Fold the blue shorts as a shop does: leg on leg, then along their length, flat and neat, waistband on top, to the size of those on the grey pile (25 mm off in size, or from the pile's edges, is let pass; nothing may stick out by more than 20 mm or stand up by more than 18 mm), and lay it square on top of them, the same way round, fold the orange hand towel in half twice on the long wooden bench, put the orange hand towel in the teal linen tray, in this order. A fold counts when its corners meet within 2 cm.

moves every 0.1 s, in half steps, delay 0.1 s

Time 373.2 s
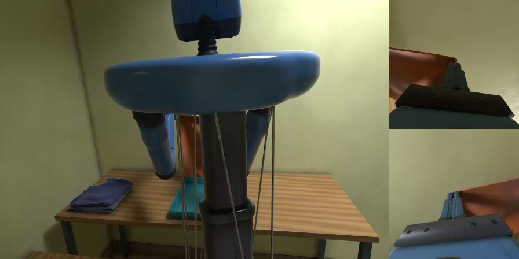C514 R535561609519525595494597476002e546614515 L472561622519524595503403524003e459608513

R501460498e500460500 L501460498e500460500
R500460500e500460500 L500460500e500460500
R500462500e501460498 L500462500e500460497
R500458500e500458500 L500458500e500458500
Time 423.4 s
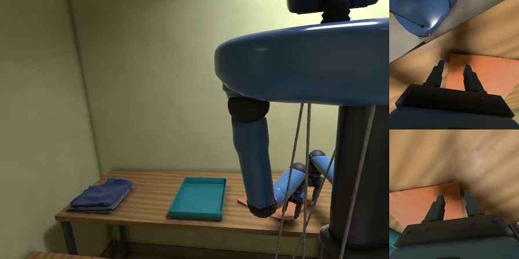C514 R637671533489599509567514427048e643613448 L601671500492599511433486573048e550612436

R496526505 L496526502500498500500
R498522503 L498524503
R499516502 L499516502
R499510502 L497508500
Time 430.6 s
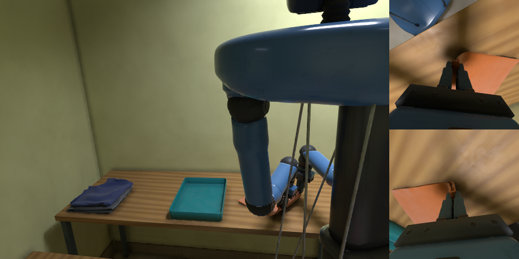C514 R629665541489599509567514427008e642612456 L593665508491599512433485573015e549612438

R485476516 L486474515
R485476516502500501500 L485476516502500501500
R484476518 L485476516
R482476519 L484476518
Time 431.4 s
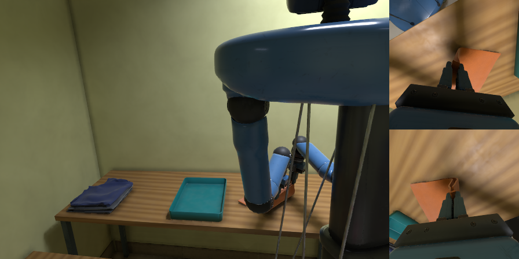C514 R622655549488599510567515427008e640610465 L586655515491599513433484573015e549611441

R482482519502500501500 L481482521502500501500
R481482521 L480482520
R482486519 L482484516
R486488517 L485488513
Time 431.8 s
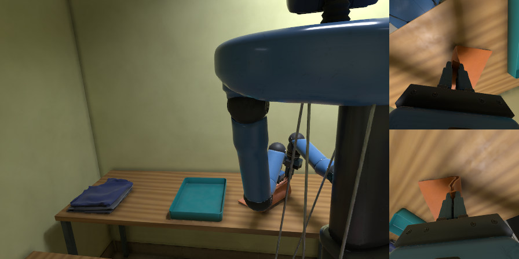C514 R618652553487599511567516427008e638608469 L583651519490599514433483572015e549610444

R491492511 L490492510
R495494506 L493494505500500503500
L496498502
L499500502500500500500
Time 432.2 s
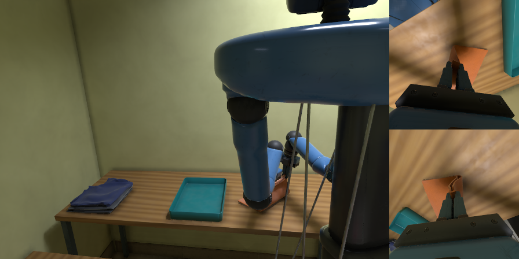C514 R615650556487599511567516427008e637607472 L580649522489598514433482572015e549610445

hold
L498498499
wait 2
R500498500
hold
R501500498 L502502497
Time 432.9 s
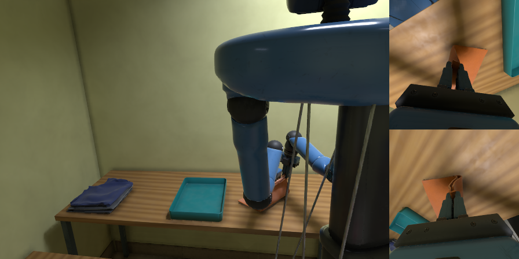C514 R616650556487599511567516427008e637607472 L580649522490598514433483572015e549610445

R507502495 L505504494
R511506489 L509506489
R516510482 L512512484
R522516479 L519518479498500499500
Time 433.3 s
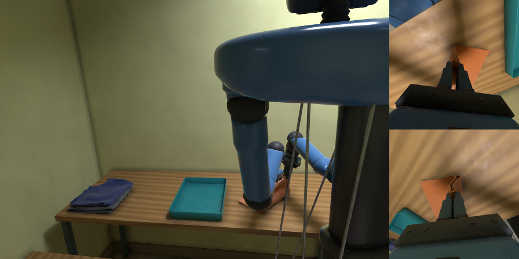C514 R617651554487599511567516427008e637607471 L581650520490598514433483572015e549610445

R524520476 L524520476
R523522474 L524524476498500499500
R523524474 L523528474
R524526476 L523530474498500499500
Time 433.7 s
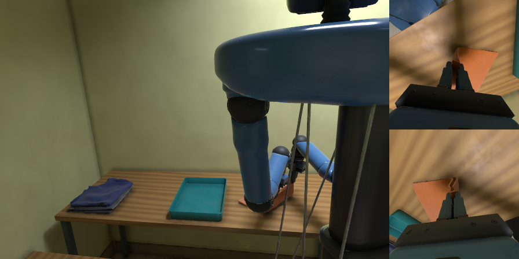C514 R622655549487599511567516427008e639609465 L586655515490599513433484573015e549611442

R524526479500500497500 L523530474
R523528477 L521530476497500498500
R521530476498500499500 L521530476
R521532476 L519530476
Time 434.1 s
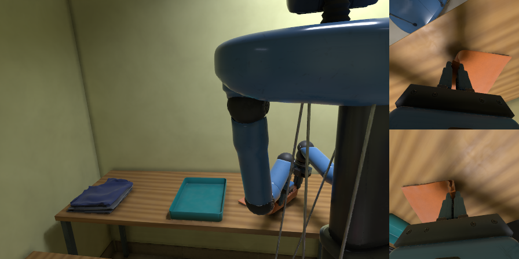C514 R627661544488599510567516427008e641611459 L591661511491599512433485573015e549611439

R519532479 L519530479
R519534479500500497500 L518532481
R518534481 L518534481500500497500
R515532481500500500500 L514534483
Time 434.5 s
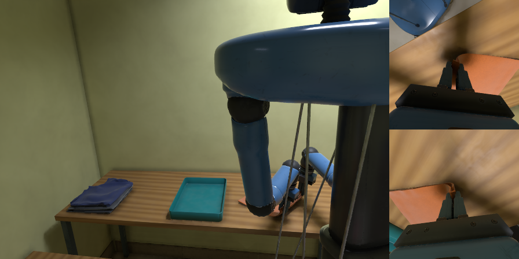C514 R632669539489599509567514427008e642612454 L596669506491599512433486573015e549612438

R511526486 L511530486
R509520492 L509522492
R507514495 L505514497
R504508498 L502506497
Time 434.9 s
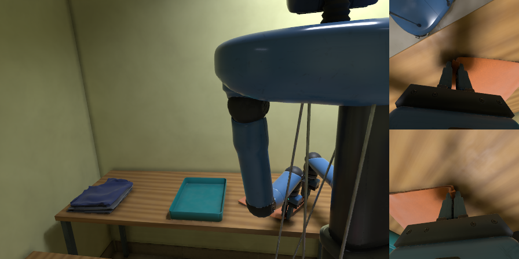C514 R634674536489599509567515427008e643613451 L598675503492599512433486573015e549612437

L501502498
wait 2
R500500500500500500540
R502502501
R503502500
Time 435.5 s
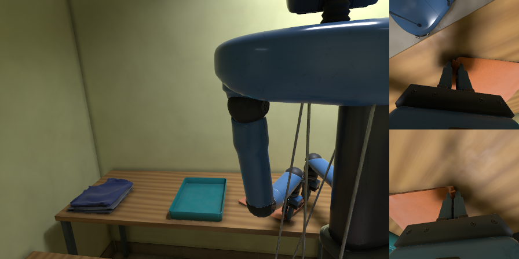C514 R634675536489599509567515427008e643613451 L598676503492599512433486573015e550612437

R505502497
R507500495
R508500493
R506500492
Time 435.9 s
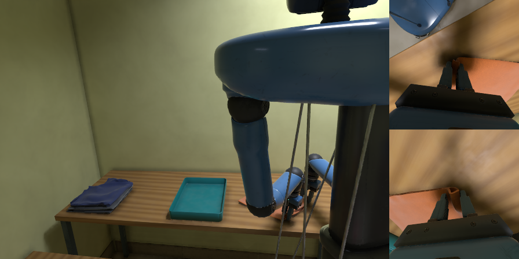C514 R635676536489599509567515427038e643613450 L598676503492599512433486573015e550612437

R506498492
R506498492502500501500
R503500492
hold
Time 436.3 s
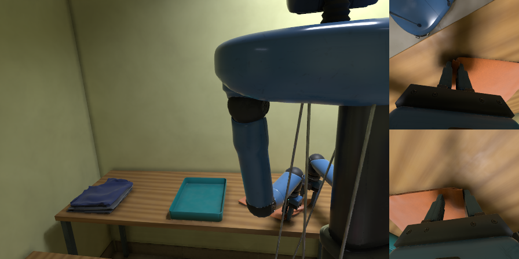C514 R637676534488599510567515427048e643613448 L598676503492599512433486573015e550612437

R501500498
hold
hold
hold
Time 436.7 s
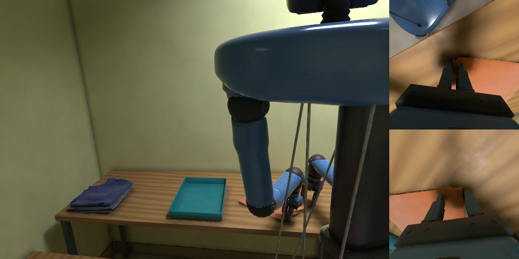C514 R637676533488599510567516427048e643613448 L598676503492599512433486573015e550612437

hold
R498504499
R500508497
R501510498
R502508501498500499500
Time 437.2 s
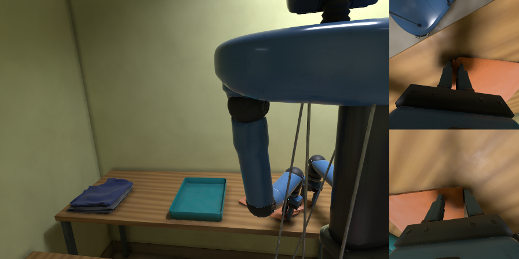C514 R637677533488599510567515427048e643613447 L598676503492599512433486573015e550612437

R500504500
hold
hold
hold
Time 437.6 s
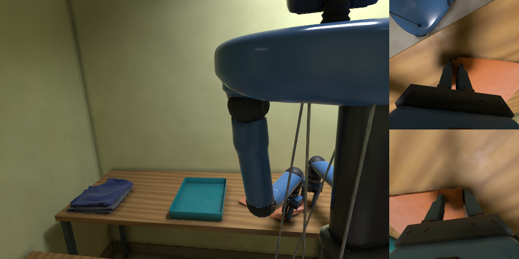C514 R637678533489599509567515427048e643613448 L598676503492599512433486573015e550612437

R500500500
R500502500
R500504500
R500504500
R500504500
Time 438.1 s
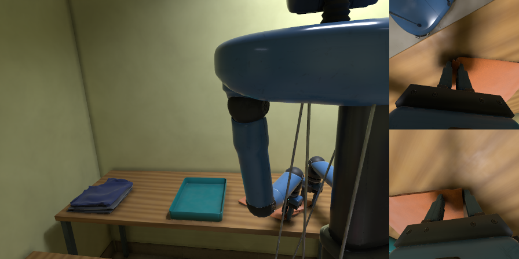C514 R637679533489599509567515427048e643613448 L598676503492599512433486573015e550612437

hold
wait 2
R499502502502500501487
R498502503505500504500
R496502505506500505500
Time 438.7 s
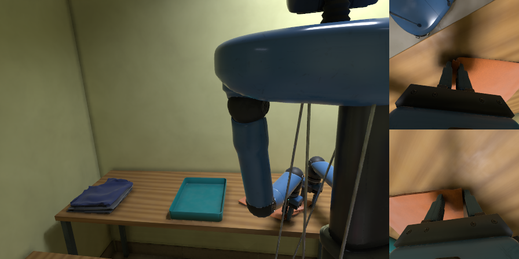C514 R637679533489599510567515427048e643613448 L598676503492599512433486573015e550612437

R496504505505500507500
R498502503503500505497
hold
hold
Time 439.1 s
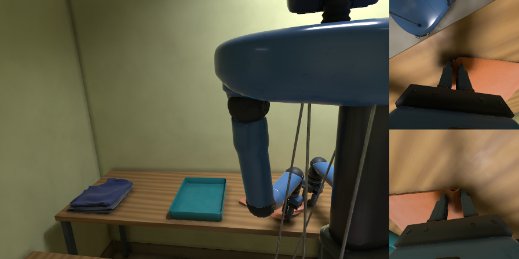C514 R636679534485598513566520428033e643613447 L598676503492599512433486573015e550612437

R499504502500500500490
R496502502503500502500
R496502502508500506500
R498502503508500506500
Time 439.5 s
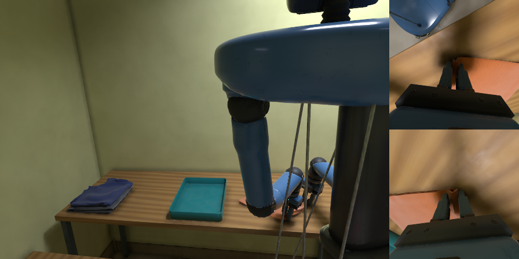C514 R636679534485598514566521428024e643614446 L598676503492599512433486573015e550612437

R498504503505500507500
R498504503
hold
hold
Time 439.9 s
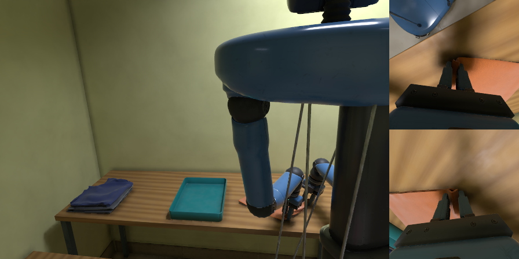C514 R636678534481596518565526429024e644614445 L598676503492599512433486573015e550612437

R498504503502500501490
R498504503505500504490
R496504505506500505490
R496502505503500505492
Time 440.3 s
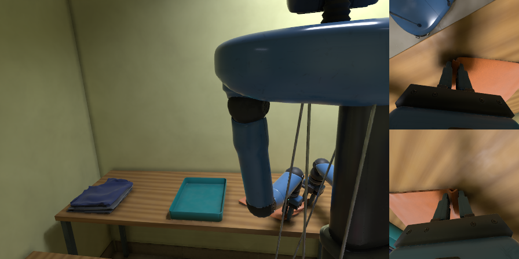C514 R636678534481596519565527429023e644614444 L598676503492599512433486573015e550612437

R498502503503500505492
R499502502503500502492
hold
R499504502500500500494
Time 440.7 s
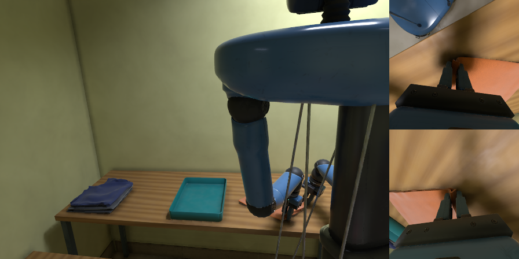C514 R635678535478595522564531430011e644614443 L598676503492599512433486573015e550612437

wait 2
R501504498498500499500
hold
R502502501 L500498500
R502498501 L499494502
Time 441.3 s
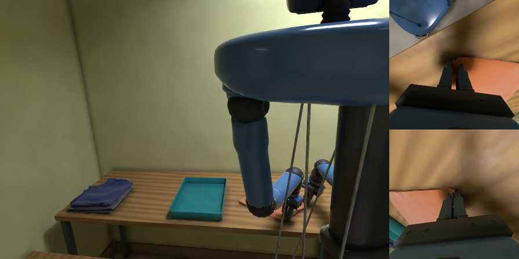C514 R635678535477595522564532430007e644614443 L598676503492599512433486573015e550612437

R499490502497500498500 L499490502500500503500
R496484505 L498486503
R494478508498500496500 L496482505502500504500
R493474509498500496500 L495478506
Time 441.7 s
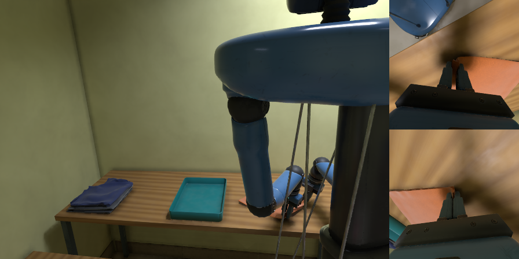C514 R635676536478595521564530429006e644614444 L598674503491599512433485573015e550612437

R491470508497500498500 L492476507503500502500
R491472508497500498500 L491478508505500504500
R491476508497500498500 L490482510503500505500
R492480507 L490484510502500504500
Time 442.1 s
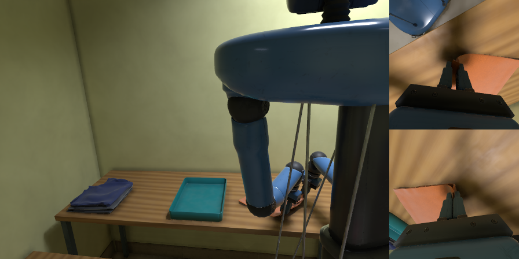C514 R633670538481596519565527429006e643613446 L596669505488598515434481572015e550612437

R496484505498500499500 L493488509
R498490503 L495492506502498501500
hold
L498498499
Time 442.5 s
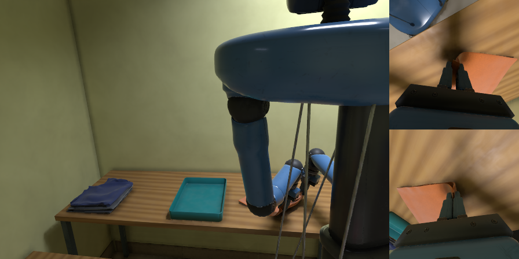C514 R632667539482597518565525428006e643613448 L595666507487598516433479572015e550612437

hold
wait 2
R501502498 L501502498
R502506497498500499500 L504506495500500497500
R505512494497500498500 L508512493
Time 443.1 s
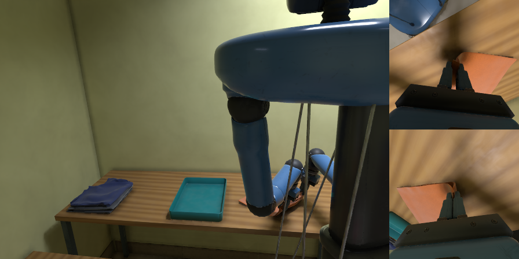C514 R632667539482597518565525428006e643613448 L594666507487598516433479572015e550612437

R506518492497498498500 L509516492497502498500
R509524492497498498500 L511522489495502496500
R510526490497500495500 L513526487497500495500
R511522489495500493500 L511526489497500495500
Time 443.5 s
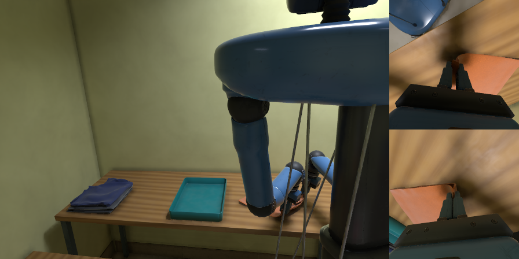C514 R633670537483597516566523429006e643613448 L596669505488598514434481572015e550612437

R509518489492500494500 L510520490497500495500
R505514494494500495500 L506514492
R504510495495500496490 L504508495
L502504497
